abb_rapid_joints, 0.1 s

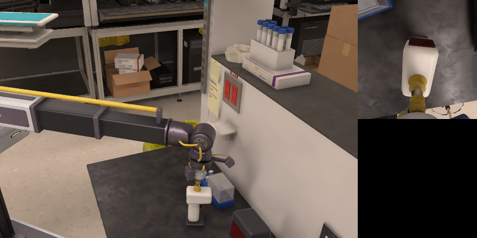R joints -8 89 184 184 -1 -92 -34, 880 119 143, -5 -2 -100, 67 -74 -2, 0. Torso joints 605. Camera 1148 -678 873, -33 80 -49, 92 39 1
MoveAbsJ [-8.4,89.4,184.4,184.4,-0.9,-92.3,-33.8], vmax, fine, tool0;
g_MoveTo 0.0;
Set_torso [605.1];

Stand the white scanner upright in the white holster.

MoveAbsJ [-8.4,89.5,184.4,184.4,-0.9,-92.4,-33.8], vmax, fine, tool0;
